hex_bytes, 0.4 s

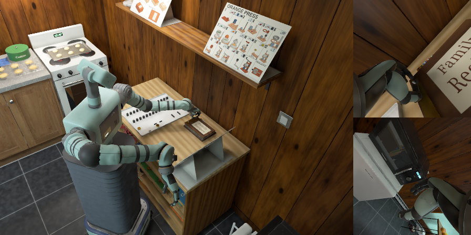R -2 993 628, -24 95 -18, 59 -1 -81, 55, tips 13 6 105, 18 73 105, 4 74 106. L 194 1346 1565, 4 100 3, -80 5 -60, 10, tips 14 -22 90, 15 -53 92, 5 -37 59. Base. Camera 1391, 2 65 76, 100 -3 0

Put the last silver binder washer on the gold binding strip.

8008008008008008005198008008008008008008008008007FC7FF7DA800800800D6E80D7E680080080080080080081B800800800
